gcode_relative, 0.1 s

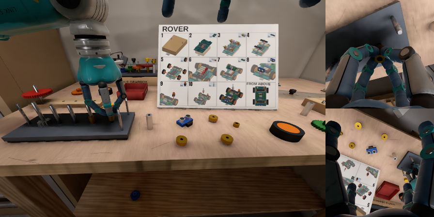R 354 18 247, 0 0 -100, 0 100 0, 126, tips 0 -73 123, 72 0 123, 0 72 123, -72 0 123. L 361 245 57, 0 0 -100, 70 -71 0, 9, tips 0 11 123, 10 0 123, 0 -11 123, -12 0 123. Base. Head 19 29. Camera 163 30 203, 83 29 -48, 33 -94 0

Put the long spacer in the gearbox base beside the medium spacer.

T2 G91 G1 X0.0 Y0.0 Z0.0 A0.0 B0.0 C0.0 S0.0
T2 M100 (middle) -1.0 0.0 0.0
